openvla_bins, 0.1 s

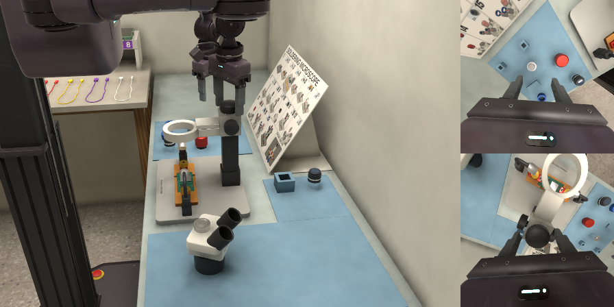R -3 -120 1057, 0 87 49, -61 -39 69, 71. L -66 -193 1366, 0 87 49, -61 40 -69, 60. Base. Camera 655, -1 -87 -49

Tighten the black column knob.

128 128 127 127 125 125 164 128 128 128 128 128 128 139 128 128 128
